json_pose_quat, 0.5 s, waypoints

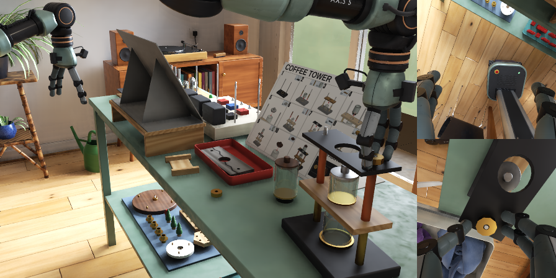R 384 -682 243, 0 0 -100, 100 -3 0, 42, tips 0 -30 145, 12 29 147, -12 29 147. L 390 238 193, 0 0 -100, 0 -100 0, 126, tips 0 75 145, 12 -74 147, -12 -74 147. Base. Camera -304 -889 525, 72 60 -36, 64 -77 0
{"right": {"position": [0.384, -0.682, 0.243], "rotation": [0.000, -0.718, -0.696, 0.001], "gripper": 0.042, "thumb": [0.000, -0.030, 0.145], "index": [0.012, 0.029, 0.147], "middle": [-0.012, 0.029, 0.147]}, "left": {"position": [0.390, 0.238, 0.193], "rotation": [0.001, -1.000, 0.000, 0.001], "gripper": 0.126, "thumb": [0.000, 0.075, 0.145], "index": [0.012, -0.074, 0.147], "middle": [-0.012, -0.074, 0.147]}, "base": [0.000, 0.000, 0.000]}

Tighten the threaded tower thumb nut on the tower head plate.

{"right": {"position": [0.385, -0.682, 0.243], "rotation": [0.001, -0.257, -0.966, 0.000]}}
